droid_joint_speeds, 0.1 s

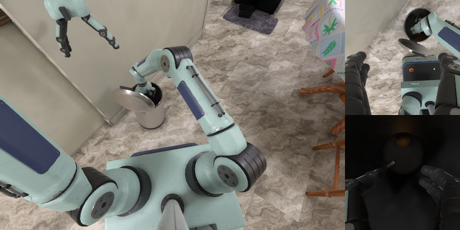R joints -23 78 -2 69 -38 51 -91, 641 74 290, 0 0 -100, -50 87 0, 79, tips 0 -52 176, 15 50 178, -15 50 178. L joints -33 21 -25 80 -43 102 69, 566 216 802, 0 0 -100, 0 -100 0, 152, tips 0 92 177, 15 -91 178, -15 -91 178. Torso joints 100. Camera 33 -11 1166, 45 -8 -89, -17 -98 0

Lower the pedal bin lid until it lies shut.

[-0.01, -0.26, 0.02, 0.24, -0.02, -0.05, -0.03, 0.48, 0.000, 0.000, 0.000, 0.000, 0.000, 0.000, 0.000, 0.000, 0.000, 0.00, 0.00, 0.00, 0.00, 0.00, 0.00, 0.00, 0.00, 0.000, 0.000, 0.000, 0.000, 0.000, 0.000, 0.000, 0.000, 0.000, 0.000]
